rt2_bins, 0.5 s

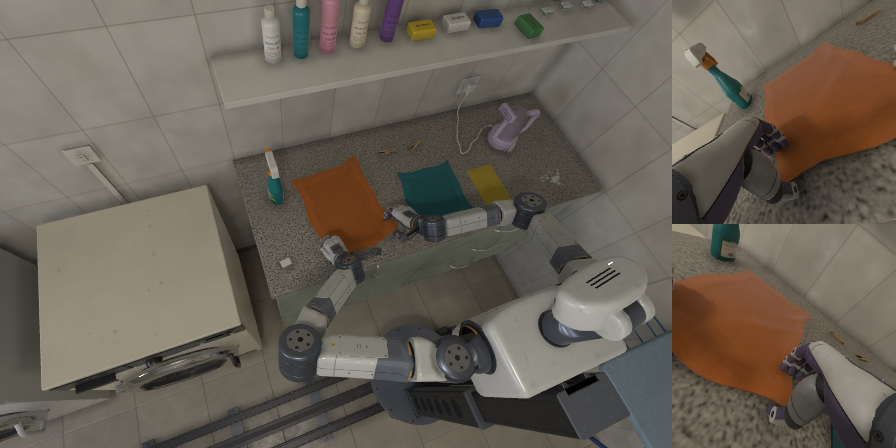R 538 70 18, 8 11 -99, 98 15 10, 54, tips 15 11 124, 21 80 125, 4 80 125, -12 80 122, -27 82 109. L 502 304 18, 11 -9 -99, -98 -15 -10, 54, tips 14 -11 125, 21 -80 126, 4 -81 126, -12 -80 122, -27 -82 109. Base. Camera 125 566 1196, 37 -23 -90, -34 -93 10

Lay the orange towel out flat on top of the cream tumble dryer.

0 133 128 128 130 123 129 151 127 129 128 128 122 128 128 122 128 128 122 128 128 123 128 133 129 129 129 123 128 150 128 128 128 128 135 128 128 135 128 128 134 128 128 133 128 128 128 128
